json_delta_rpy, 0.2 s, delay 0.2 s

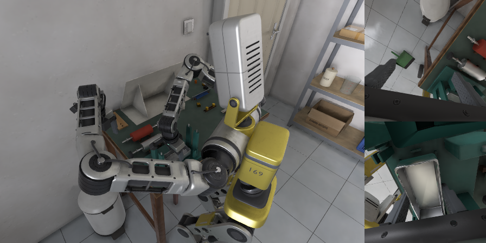R 274 33 68, -7 -20 -98, 95 -30 0, 59. L 480 231 222, 0 0 -100, 0 -100 0, 110. Base. Camera -56 574 805, 37 -66 -65, -86 -50 2

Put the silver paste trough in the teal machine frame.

{"right": {"position": {"x": 0.6, "y": 0.7, "z": -5.0}, "grip": 0.45}}
